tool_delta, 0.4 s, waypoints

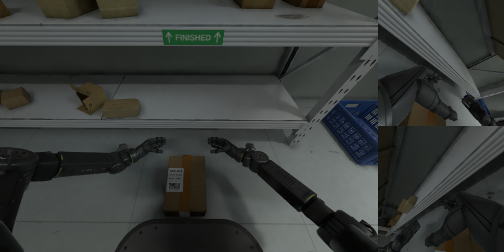R 102 567 380, -100 1 -1, -1 31 95, 75, tips 12 -4 104, 17 83 105, 3 83 105, -10 84 102, -23 82 89. L -122 567 380, 100 0 0, 1 -31 -95, 75, tips 13 5 105, 17 -82 105, 3 -83 105, -11 -83 102, -23 -82 89. Base. Head 0 49. Camera 808, 0 75 66, 100 0 0

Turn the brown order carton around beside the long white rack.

R354438482497502499499t500500500i500500500m501499500r500500500l499501499 L357555475495499501500t500500500i500500500m500500500r500500500l500500500 B500500500
